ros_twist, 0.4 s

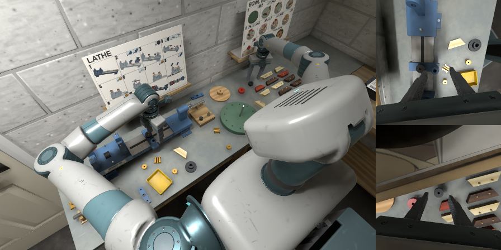R 616 -700 70, 0 1 -100, -42 -91 -1, 59. L 521 66 164, 1 0 -100, -98 -20 -1, 66. Base. Camera 48 221 926, 47 -34 -82, -56 -83 1

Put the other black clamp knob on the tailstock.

right_twist: {linear: {x: 0.000, y: 0.000, z: 0.000}, angular: {x: 0.00, y: 0.00, z: 0.00}}
right_gripper: {position: 0.059}
left_twist: {linear: {x: -0.056, y: -0.013, z: 0.004}, angular: {x: 0.00, y: 0.01, z: 0.72}}
left_gripper: {position: 0.070}
cmd_vel: {linear: {x: 0.000, y: 0.000}, angular: {z: 0.000}}
